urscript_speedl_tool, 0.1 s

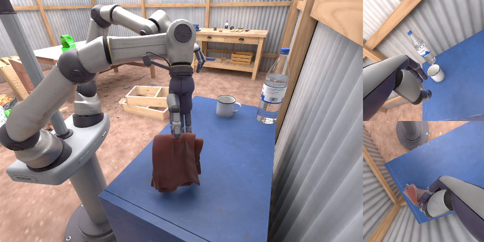R -14 280 374, 5 45 -89, -3 89 45, 0, tips 18 50 134, 23 63 139, 6 59 137, -14 74 134. L 49 259 835, 17 98 -4, -96 17 23, 31, tips 17 -28 137, 25 -75 138, 6 -75 138, -14 -75 134. Camera 463, -1 54 84, 100 2 0

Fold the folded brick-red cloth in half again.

speedl(in_tool([-0.002, 0.128, -0.061, 0.19, -0.01, 0.02]), a=5) # right
rq_move(255) # right
set_thumb([0.000, 0.000, 0.000]) # right
set_index([0.000, 0.000, 0.000]) # right
set_middle([0.000, 0.000, 0.000]) # right
set_ring([0.000, 0.000, 0.000]) # right
speedl(in_tool([0.000, 0.000, 0.000, 0.00, 0.00, 0.00]), a=5) # left
rq_move(182) # left
set_thumb([0.000, 0.000, 0.000]) # left
set_index([0.000, 0.000, 0.000]) # left
set_middle([0.000, 0.000, 0.000]) # left
set_ring([0.000, 0.000, 0.000]) # left
